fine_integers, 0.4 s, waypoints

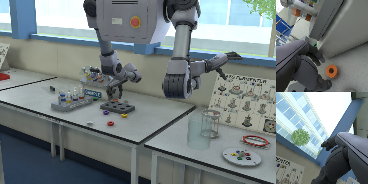R 323 -379 1152, 61 -62 -50, 35 -35 87, 96, tips 15 -12 123, 26 105 124, 5 106 125, -16 106 122, -40 102 103. L 474 377 845, 0 0 -100, 14 -99 0, 46, tips 15 -16 125, 23 -77 125, 5 -77 125, -11 -40 66, -27 -37 59. Base. Camera -1190 -620 1425, 86 43 -27, 45 -89 3
32333,-37861,115210,19678,8111,4682,9600,1504,-1205,12307,2592,10548,12442,500,10626,12529,-1611,10625,12172,-3973,10206,10316,47381,37698,84531,-31337,-2164,52,4583,1482,-1628,12473,2321,-7710,12526,500,-7711,12496,-1133,-4028,6557,-2701,-3745,5935,0,0,0

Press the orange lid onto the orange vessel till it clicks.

32279,-37870,115185,19681,8117,4677,9600,1500,-1193,12310,2591,10539,12445,500,10616,12531,-1610,10615,12175,-3972,10200,10320,48454,37955,83932,-31350,-2140,-29,4583,1491,-1633,12475,2311,-7696,12524,500,-7781,12474,-1150,-4026,6566,-2725,-3739,5943,-4,0,1
